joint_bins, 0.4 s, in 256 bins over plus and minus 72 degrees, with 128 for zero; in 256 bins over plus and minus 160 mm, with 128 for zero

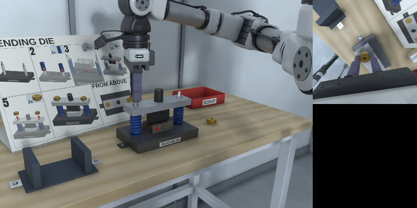R joints 34 93 -76 119 100 -101 -162, 612 180 857, 0 0 -100, 93 -36 0, 29. Torso joints 500. Base. Camera 1 538 1061, 78 -54 -31, -56 -83 2

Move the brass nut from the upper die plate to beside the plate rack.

128 129 130 127 130 126 128 37 128 128 128 128
